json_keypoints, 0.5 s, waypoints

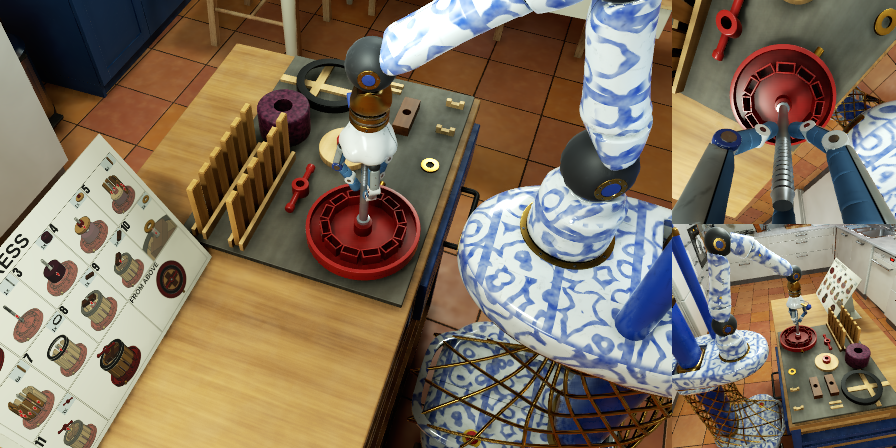R 402 84 156, 0 0 -100, -100 -7 1, 13, tips 0 -16 147, 12 7 147, -12 6 147. Base. Camera 205 748 938, 22 -58 -79, -94 -35 0
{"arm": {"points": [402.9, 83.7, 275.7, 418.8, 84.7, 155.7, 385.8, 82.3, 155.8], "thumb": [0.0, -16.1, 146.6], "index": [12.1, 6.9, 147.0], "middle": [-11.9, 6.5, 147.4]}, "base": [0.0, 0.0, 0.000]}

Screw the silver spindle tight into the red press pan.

{"arm": {"points": [402.8, 83.5, 275.0, 412.1, 81.7, 154.9, 392.4, 85.1, 155.0], "thumb": [0.0, 3.3, 137.7], "index": [-7.1, -4.2, 133.6], "middle": [8.4, -4.6, 132.8]}, "base": [0.1, 0.0, 0.000]}
